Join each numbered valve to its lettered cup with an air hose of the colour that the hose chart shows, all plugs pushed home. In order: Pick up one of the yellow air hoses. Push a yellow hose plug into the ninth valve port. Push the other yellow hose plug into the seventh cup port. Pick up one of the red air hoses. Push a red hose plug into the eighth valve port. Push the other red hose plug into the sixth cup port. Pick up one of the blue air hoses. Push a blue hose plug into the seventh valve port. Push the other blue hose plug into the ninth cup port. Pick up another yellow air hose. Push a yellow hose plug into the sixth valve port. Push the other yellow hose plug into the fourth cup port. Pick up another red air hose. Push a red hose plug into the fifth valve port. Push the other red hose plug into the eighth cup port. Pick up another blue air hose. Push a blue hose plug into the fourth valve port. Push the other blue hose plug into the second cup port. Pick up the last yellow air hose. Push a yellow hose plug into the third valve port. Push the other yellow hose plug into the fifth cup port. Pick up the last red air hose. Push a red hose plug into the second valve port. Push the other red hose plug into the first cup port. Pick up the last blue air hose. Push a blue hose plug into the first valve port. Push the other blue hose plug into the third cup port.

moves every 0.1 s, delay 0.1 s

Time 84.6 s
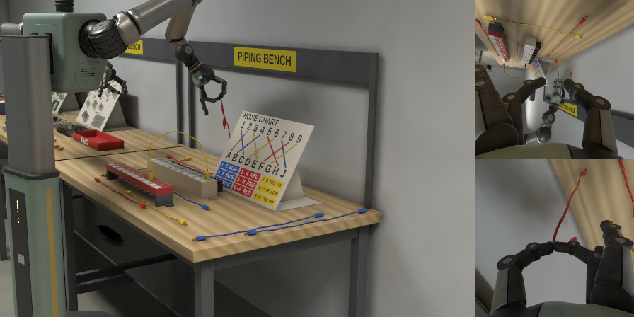C512 R483578915561579505421561495000t500490629i523578645m500505631r477578645e458475858 L374576966565562455557500582028t500523645i523398630m500478647r477398630e255515973

hold
hold
hold
hold
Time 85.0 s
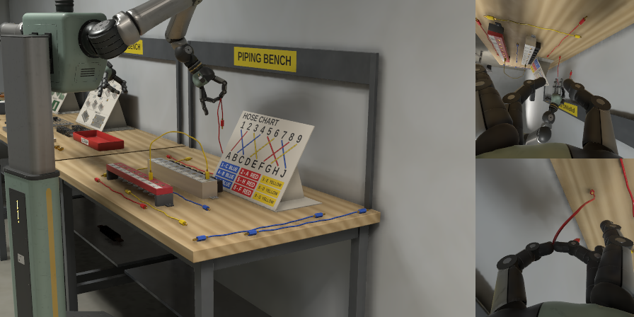C512 R483578915561579505421561495000t500490629i523578645m500505631r477578645e458475858 L374576966565562455557500582028t500523645i523398630m500478647r477398630e255515973

hold
hold
hold
hold
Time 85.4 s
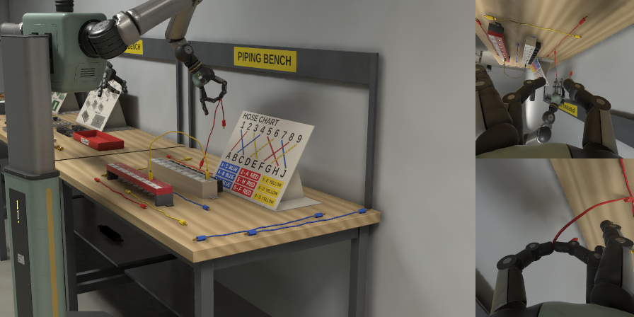C512 R483578915561579505421561495000t500490629i523578645m500505631r477578645e458475858 L374576966565562455557500582028t500523645i523398630m500478647r477398630e255515973

hold
hold
hold
hold
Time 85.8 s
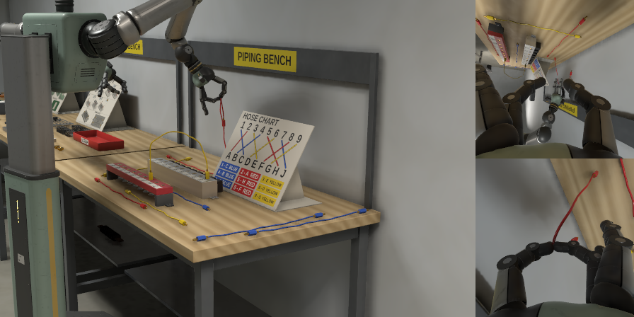C512 R483578915561579505421561495000t500490629i523578645m500505631r477578645e458475858 L374576966565562455557500582028t500523645i523398630m500478647r477398630e255515973

hold
hold
hold
hold
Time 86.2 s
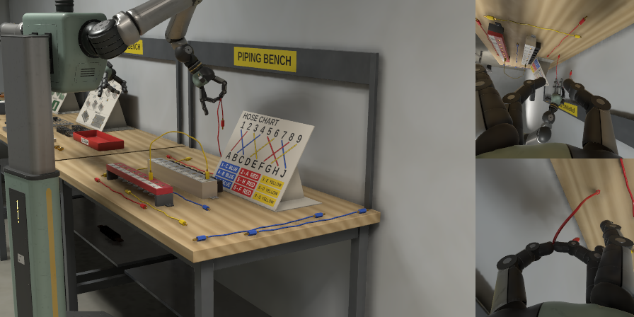C512 R483578915561579505421561495000t500490629i523578645m500505631r477578645e458475858 L374576966565562455557500582028t500523645i523398630m500478647r477398630e255515973

hold
hold
hold
hold
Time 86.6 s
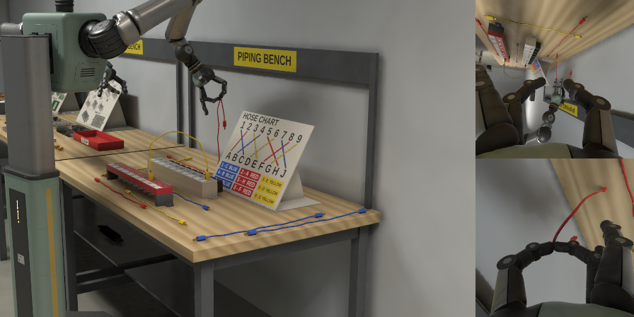C512 R483578915561579505421561495000t500490629i523578645m500505631r477578645e458475858 L374576966565562455557500582028t500523645i523398630m500478647r477398630e255515973

hold
hold
hold
hold
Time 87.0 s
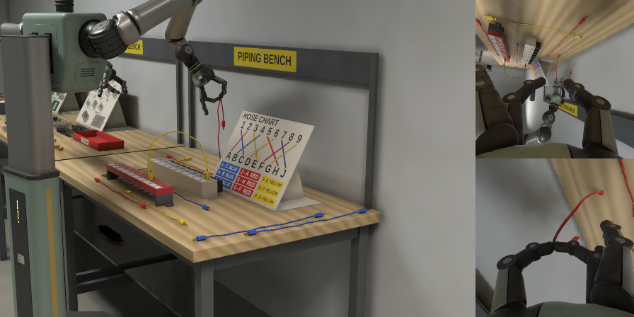C512 R483578915561579505421561495000t500490629i523578645m500505631r477578645e458475858 L374576966565562455557500582028t500523645i523398630m500478647r477398630e255515973

hold
hold
hold
hold
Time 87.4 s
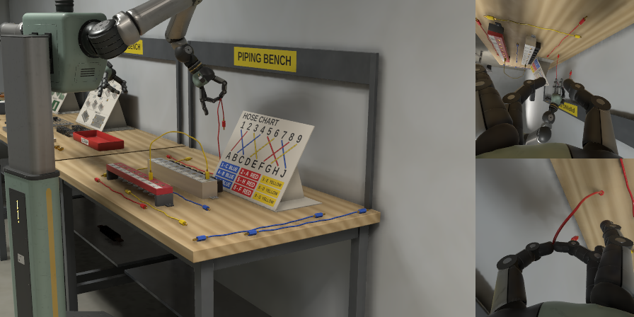C512 R483578915561579505421561495000t500490629i523578645m500505631r477578645e458475858 L374576966565562455557500582028t500523645i523398630m500478647r477398630e255515973

hold
hold
hold
hold
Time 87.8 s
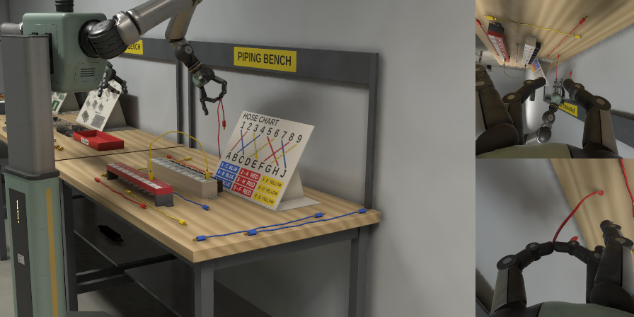C512 R483578915561579505421561495000t500490629i523578645m500505631r477578645e458475858 L374576966565562455557500582028t500523645i523398630m500478647r477398630e255515973

R500499500
R499499502500499500500 B499500498
R499500504 B498500495
R498499507500498500500 B497500493
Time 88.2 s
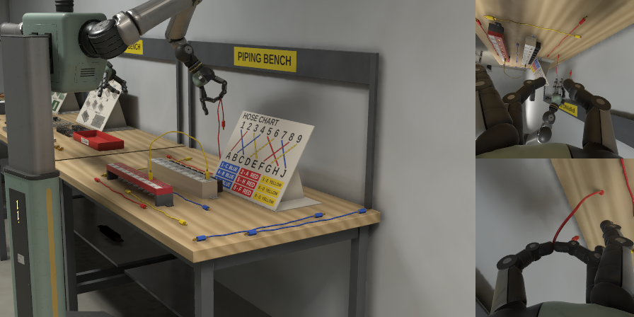C512 R483578915561579505421561494000t500490629i523578645m500505631r477578645e458475858 L374576966565562455557500582028t500523645i523398630m500478647r477398630e255515973

R498499510 B497499492
R497499512501498500500 B496499490
R497500514501497500500 B495499487
R497499517500497500500 B494499485
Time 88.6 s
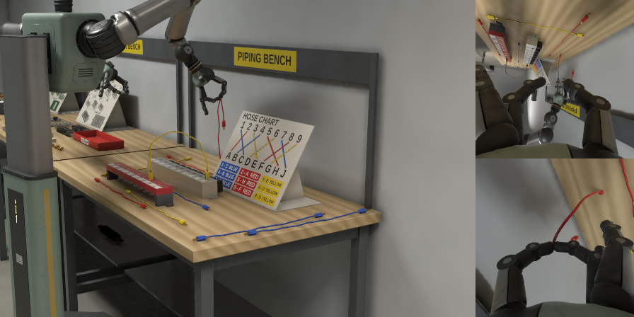C512 R483578915561579505421561494000t500490629i523578645m500505631r477578645e456476856 L376576964564562454559500581028t500523645i523398630m500478647r477398630e258515974

R496499519500497500500 B494499484
R495499522500496500500 B493499483
R494499524500496499500 B493499481
R494499525501496499500 B492499480
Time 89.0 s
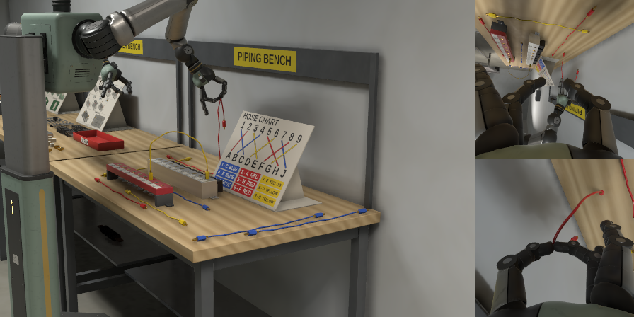C512 R483578915561579505421561494000t500490629i523578645m500505631r477578645e452478854 L380576960561562451563500578028t500523645i523398630m500478647r477398630e262515975

R495500526501496500500e490504518 B492499479
R495499527500495500500 B491498478
R493498528500495500500 B491498477
R493499529501495500500 B491499477
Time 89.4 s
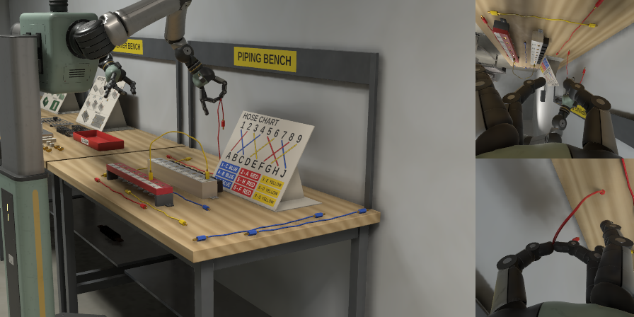C512 R483578915562579505422562494000t500490629i523578645m500505631r477578645e446479852 L385576954558562447568500574028t500523645i523398630m500478647r477398630e268515977

R494499529501495500500 B491499477
R493500530500495500500 B491498476
R493499529500496500500 B491498476
R494499529501496500500 B491499477
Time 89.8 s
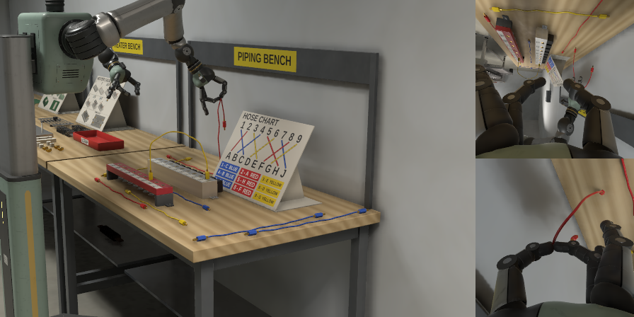C512 R483578915561579505421561494000t500490629i523578645m500505631r477578645e440483849 L390576947554562443573500569028t500523645i523398630m500478647r477398630e275515978

R494499528501495500500 B491499477
R493499528500495500500 B491499477
R493499527500495499500e485508521 B491499479
R494499525501496499500e486508520 B492499480
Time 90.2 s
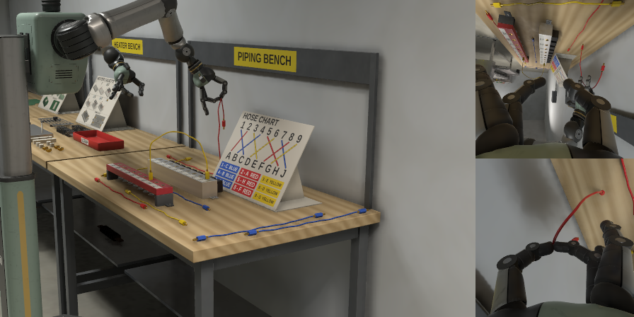C512 R483578915561579504421561494000t500490629i523578645m500505631r477578645e433486847 L394576940550562439577500563028t500523645i523398630m500478647r477398630e282515979

R494498523501496500500e489509518 B492498481
R495499522500496500500 B493499482
R496500520500496500500 B493499483
R496499518501497500500 B494499484
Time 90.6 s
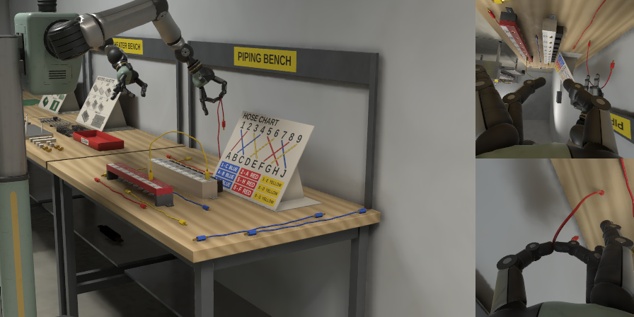C512 R483578915561579505421562494000t500490629i523578645m500505631r477578645e425489846 L397576933546562436581500559028t500523645i523398630m500478647r477398630e288515979

R495499516501498500500 B495499486
R496498513500498500500 B496499488
R497499511500498500500 B496499490
R498499509500498499500 B497500492
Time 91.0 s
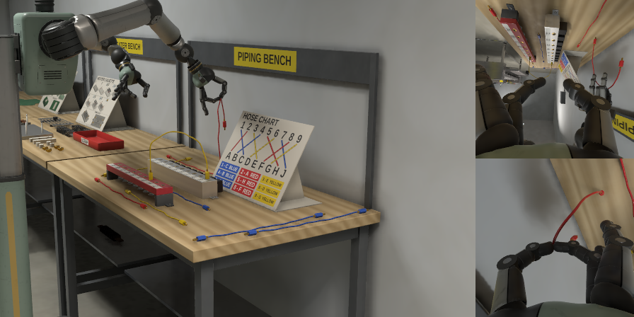C512 R483578915561579504421561495000t500490629i523578645m500505631r477578645e420493845 L400576928543562434584500555028t500523645i523398630m500478647r477398630e293515979

R498499505 B498500495
R498499503 B499500497
hold
hold
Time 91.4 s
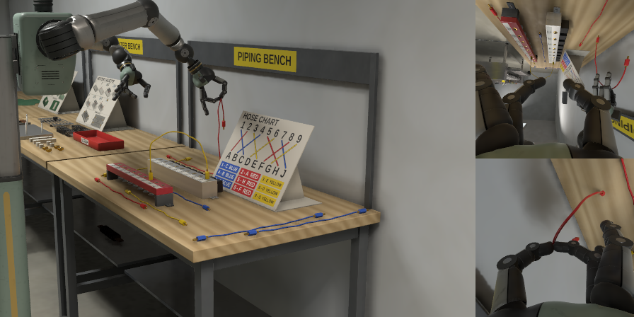C512 R483578915562579504422562495000t500490629i523578645m500505631r477578645e418494845 L401576927542562433584500554028t500523645i523398630m500478647r477398630e294515979

hold
hold
hold
hold
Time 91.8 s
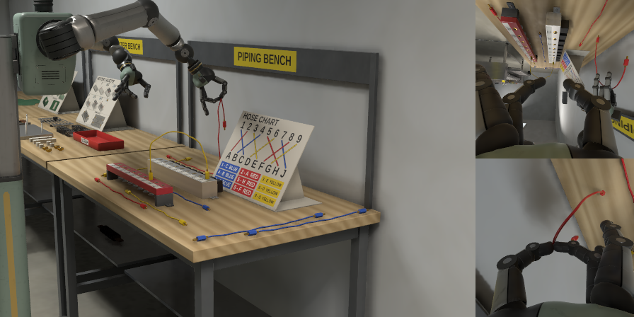C512 R483578915562579504422562495000t500490629i523578645m500505631r477578645e418494845 L401576927542562433584500554028t500523645i523398630m500478647r477398630e294515979

hold
hold
hold
hold
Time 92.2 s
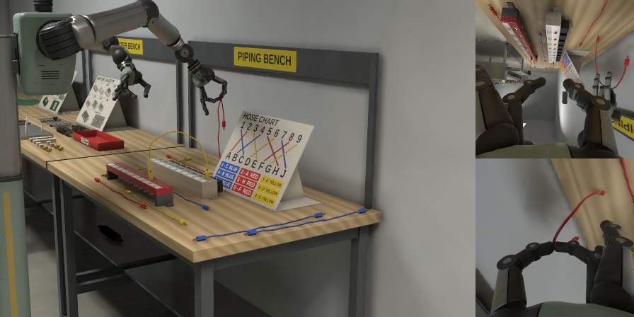C512 R483578915562578504422562495000t500490629i523578645m500505631r477578645e418494845 L401576927542562433584500554028t500523645i523398630m500478647r477398630e294515979

hold
hold
hold
hold
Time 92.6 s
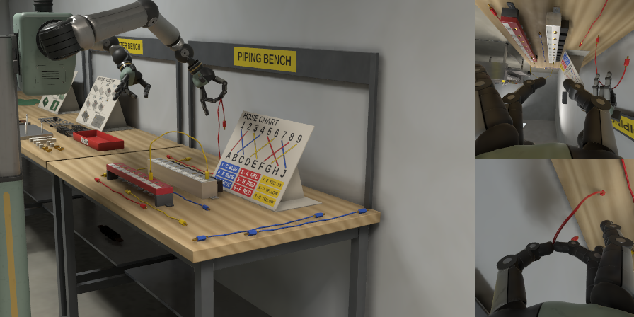C512 R483578915562578504422562495000t500490629i523578645m500505631r477578645e418494845 L401576927542562433584500554028t500523645i523398630m500478647r477398630e294515979

hold
R497498495
R496497492e505500495
R496497490e508502493
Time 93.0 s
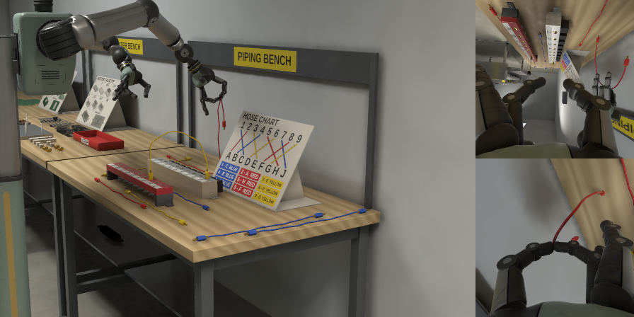C512 R483578914562579504422562494000t500490629i523578645m500505631r477578645e418494845 L401576927542561433584500554028t500523645i523398630m500478647r477398630e294515979

R497498490e507502493
R498497493e504502496
R499495497e502503499
R499493498e501503500
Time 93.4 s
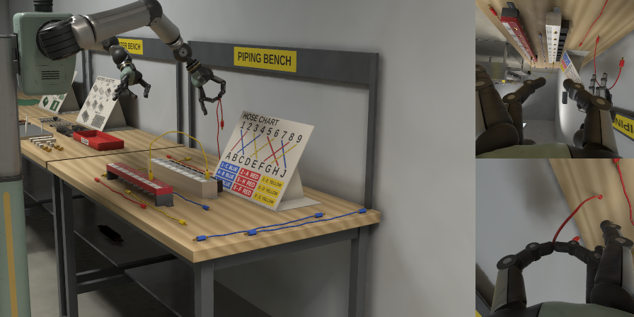C512 R482577911562578505422562495000t500490629i523578645m500505631r477578645e422493841 L401576927542562433584500554028t500523645i523398630m500478647r477398630e294515979

R499490498e501502500
R499487497
R499485496500499500500
R498483494500497500500
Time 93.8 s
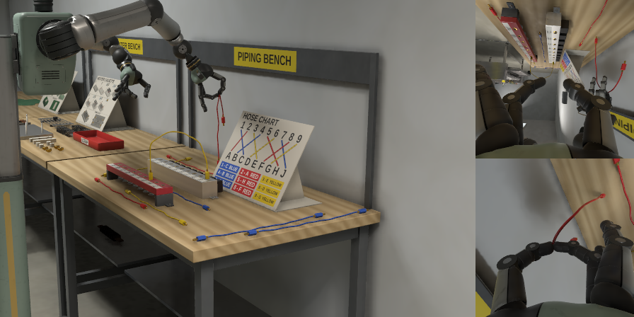C512 R482572911562578505422562494000t500490629i523578645m500505631r477578645e423491839 L401576927542561433584500554028t500523645i523398630m500478647r477398630e294515979

R497481492500495500500
R496479490500494500500
R495478487500492500500 L500499497
R494475484500490499500 L502501494
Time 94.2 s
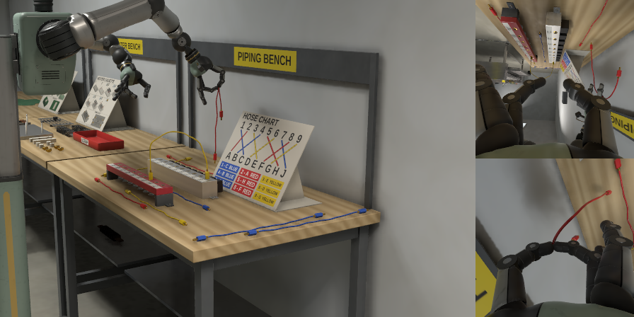C512 R481565909561578508422562489000t500490629i523578645m500505631r477578645e425486834 L401576927542561433584500554028t500523645i523398630m500478647r477398630e294515979

R494475482501489499500 L506504488501500500500
R494476479501487500500 L512508478502501501500
R493478476500485500500 L517511469
R491481472500483500500 L522514461502501501500
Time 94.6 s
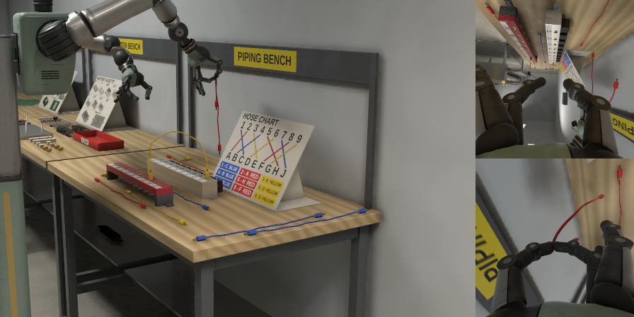C512 R478554901560578521427563474000t500490629i523578645m500505631r477578645e430474813 L405579920541563434585500553028t500523645i523398630m500478647r477398630e303514981

R489484470500481500500e507486446 L525516456503502501500
R488487468501481500500 L526517454503502501500
R486491466501481500500 L525517455502501501500e557499495
R484495464500481499500 L525517455502501501500e559499490
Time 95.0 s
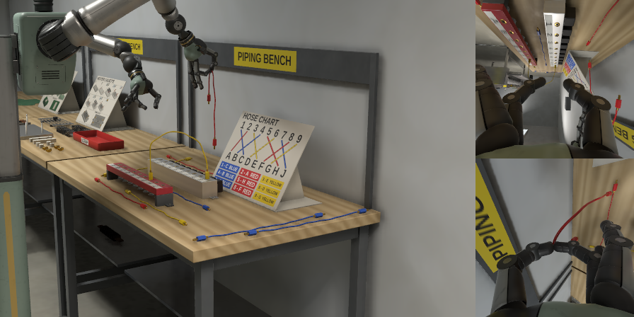C512 R473548888552577537437564455000t500490629i523578645m500505631r477578645e433470787 L416586902538566435586500550028t500523645i523398630m500478647r477398630e327513980

R483498464500481499500 L526516456503501501500e559502486
R483502463501481500500 L526517456503501501500
R482505462501481501500 L526517455502501501500
R481509460500481500500 L525517455502502501500
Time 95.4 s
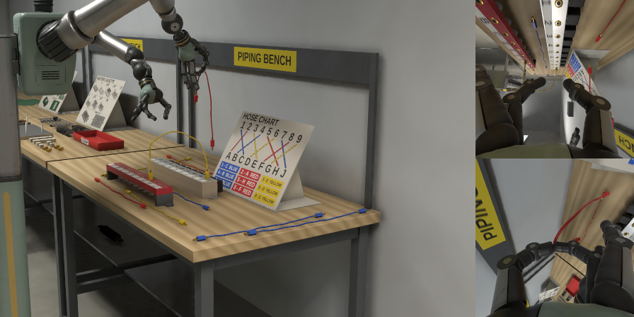C512 R467547875542576549451565441000t500490629i523578645m500505631r477578645e432473767 L426593885536569437587500549028t500523645i523398630m500478647r477398630e346514975

R481510459500480500500 L526517455503502501500
R482510458501481500500e483526445 L526517456503501501500e549508465
R484508457501481500500 L525517456503501501500e547508461
R486505457501481500500 L524517457502501501500e541512460
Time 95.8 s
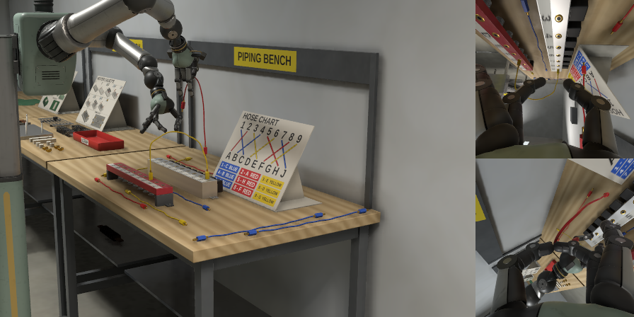C512 R458552855524575561473566430000t500490629i523578645m500505631r477578645e424486735 L440602863532572438589500546028t500523645i523398630m500478647r477398630e374520958

R489505457500482500500 L525516457502501501500e537512458
R491504459500483500500 L525517457503502501500e534512455
R494503462500485500500e481528474 L525517459e530512453
R496503465500487500500 L522514462502501500500
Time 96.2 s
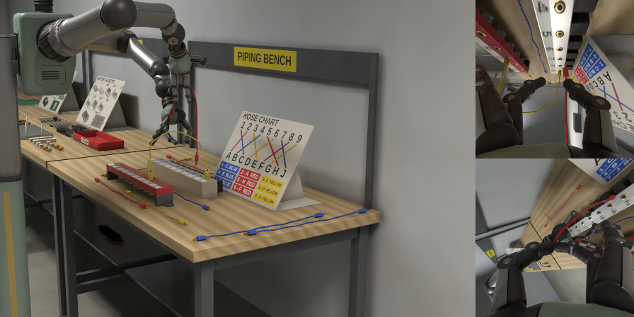C512 R454554839509575566490567426000t500490629i523578645m500505631r477578645e415496722 L450609846529575440590500544028t500523645i523398630m500478647r477398630e386524943

R498504469499488500500 L518512469502501501500
R499503474500490500500 L512508478
R499503479500492501500 L507505487
R499504483499494500500
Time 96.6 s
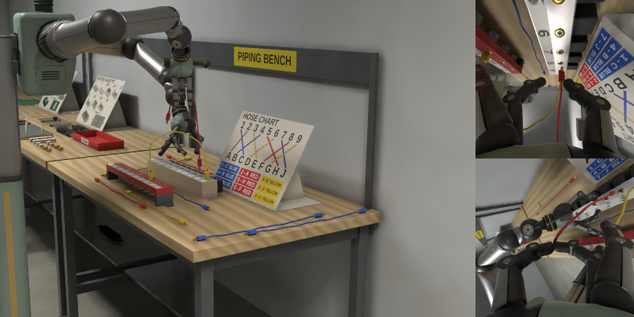C512 R453556824497574567504567426000t500490629i523578645m500505631r477578645e409505715 L459615832527577441591501542028t500523645i523398630m500478647r477398630e394528927

R500504487499495500500 L499499500
R500505492 L499499501
R499506496500499500500
R499506499
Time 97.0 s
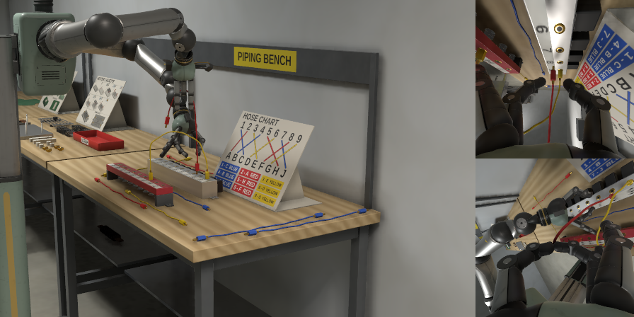C512 R453558818492574567509567426000t500490629i523578645m500505631r477578645e407507713 L460616831527576441591500542028t500523645i523398630m500478647r477398630e395528925

R499505500
R498504500
R498502501
hold
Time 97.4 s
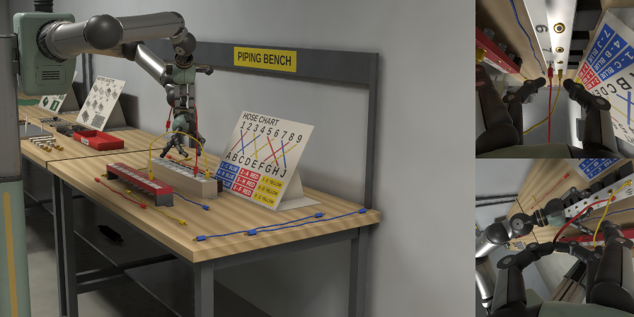C512 R454561818492574567509567426000t500490629i523578645m500505631r477578645e407508713 L460616830527576441591500542028t500523645i523398630m500478647r477398630e395528925

hold
hold
hold
hold
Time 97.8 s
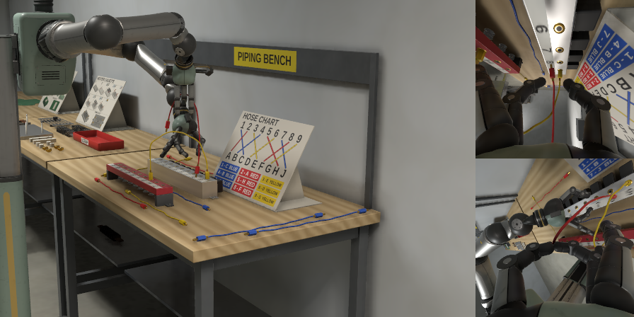C512 R454561818492574567509567426000t500490629i523578645m500505631r477578645e407508713 L460616830527576441591500542028t500523645i523398630m500478647r477398630e395528925

hold
hold
hold
hold
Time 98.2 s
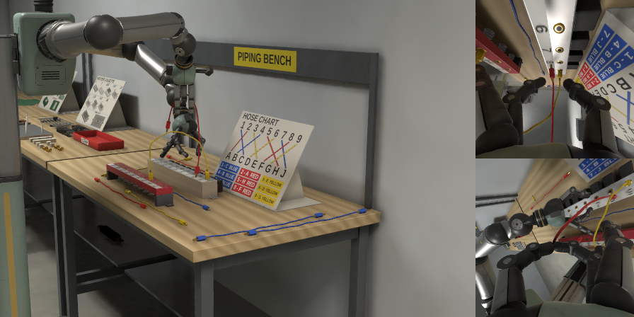C512 R454561818492574567509567426000t500490629i523578645m500505631r477578645e407508713 L460616830527576441591500542028t500523645i523398630m500478647r477398630e395528925

R498499501 L498499502
R497499501
L498498502
R498499501
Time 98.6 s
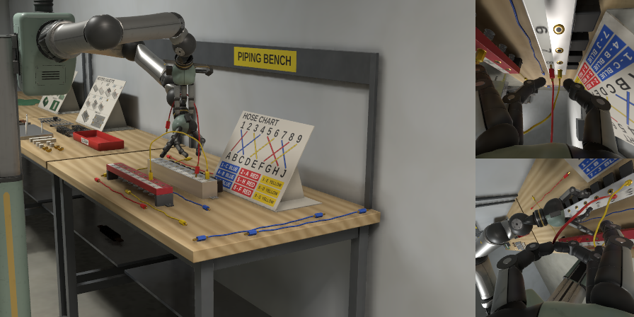C512 R453561818492574567509567426000t500490629i523578645m500505631r477578645e407508713 L460616831527576441591500542028t500523645i523398630m500478647r477398630e394528925

hold
hold
hold
hold
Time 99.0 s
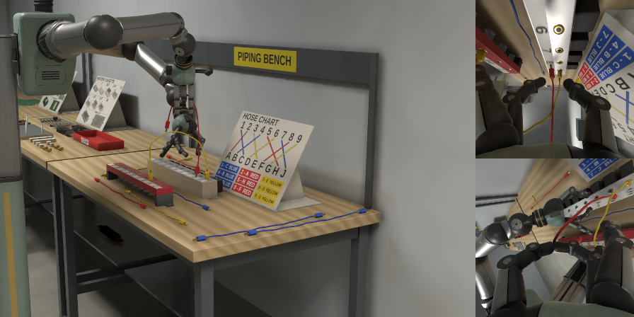C512 R453561818492574567509567426000t500490629i523578645m500505631r477578645e407508713 L460616831527576442591500542028t500523645i523398630m500478647r477398630e394528925

hold
hold
L500503496500501502500
L503506491499501504500
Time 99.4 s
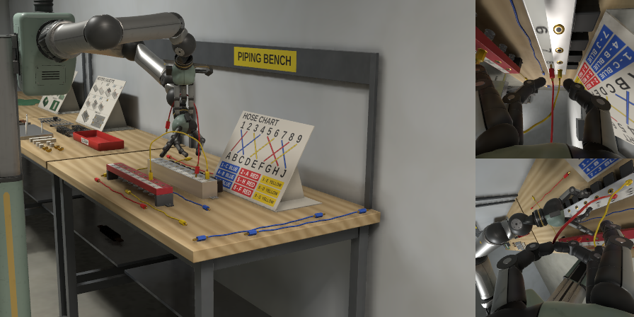C512 R453561818492574567509567426000t500490629i523578645m500505631r477578645e407508713 L460616831527576441591500542028t500523645i523398630m500478647r477398630e394528925

L506510485497502506500
L507512480496502507500
L507512480496502507500
L505511482497501506500
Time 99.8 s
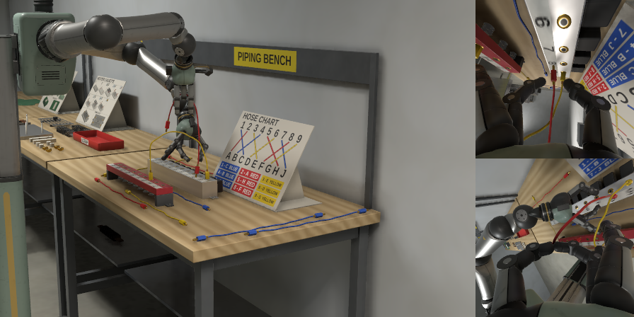C512 R453561818492574567509567426000t500490629i523578645m500505631r477578645e407508713 L463621823518576437591511539028t500523645i523398630m500478647r477398630e397534912

L504508486498501503500
L502506489t500498500m500503500
L501504492500500500500t500495500m500506500
L500503494t500495500
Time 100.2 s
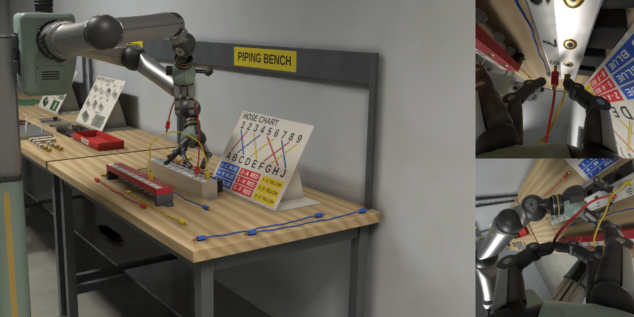C512 R453561818492574567509567426000t500490629i523578645m500505631r477578645e407508713 L465624818513575435591516538027t500523645i523398630m500478647r477398630e398537905

Lt500495500m500506500
L499500500t500495500m500506500
Lt500499500m500502499
Lt500493497i500501501m500512495r500501501
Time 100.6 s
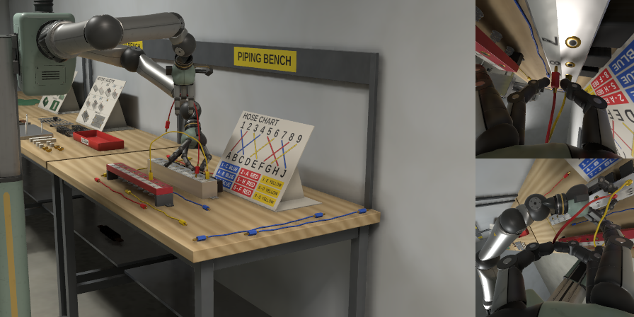C512 R453561818492574567509567426000t500490629i523578645m500505631r477578645e407507713 L465626816513575436591516538015t500517645i523398630m500485647r477398630e398538903

Lt500499500i500500499m500502500r500500499
Lt500498499m500503499
Lt500488495i500501501m500517492r500501501
Lt500478489i500503502m500531481r500503502
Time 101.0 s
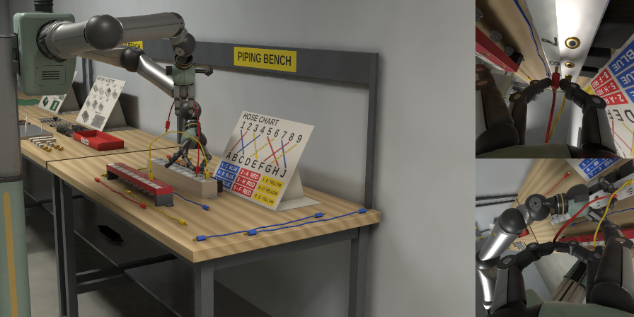C512 R453561818492574567509567426000t500490629i523578645m500505631r477578645e407507713 L465626816513575436591516538011t500516645i523400632m500488646r477400632e398538903

L498498501t500475487i500505504m500535477r500505504
R500498502 L498496501500500499500i500507505m500534478r500507505
R501496505 L499494502501499498500i500507505r500507505
R502495507 L501494506503498494500i500507504m500535478r500507504
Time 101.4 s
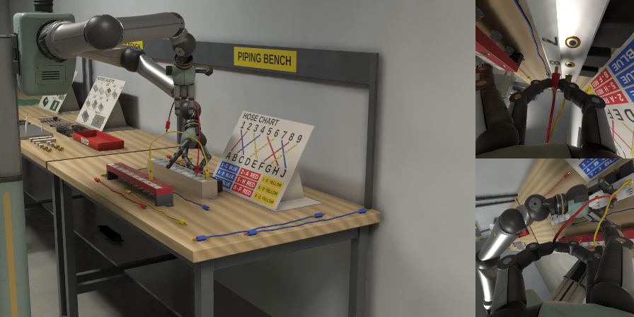C512 R454561818492574567509567426000t500490629i523578645m500505631r477578645e407507713 L465625816514575436591516538007t500514644i523405636m500490645r477405636e398537903

R504495508 L502495510504498491500i500507504r500507504
R503495507 L503497510505498491500i500507504r500507504
R502496506 L502498508504498493500i500507504r500507504
Li500507504r500507504
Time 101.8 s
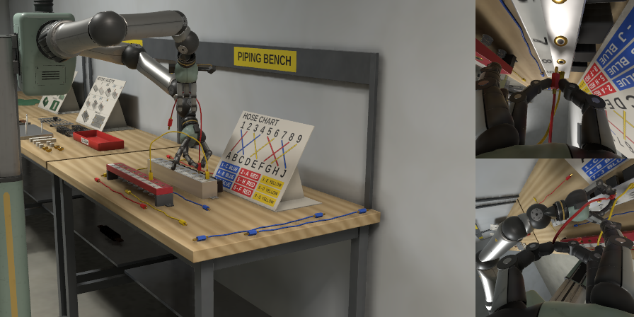C512 R456560821492574567509567426000t500490629i523578645m500505631r477578645e410505715 L467624819524577440591504541007t500513644i523414641m500490645r477414641e398535908

hold
L498499500500500499500
hold
hold
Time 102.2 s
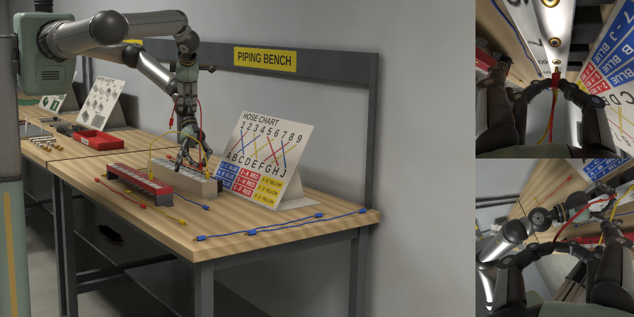C512 R456559821492574567509567426000t500490629i523578645m500505631r477578645e410505716 L467624820527577442591499542007t500513644i523421645m500490645r477421645e398535910

hold
hold
hold
hold
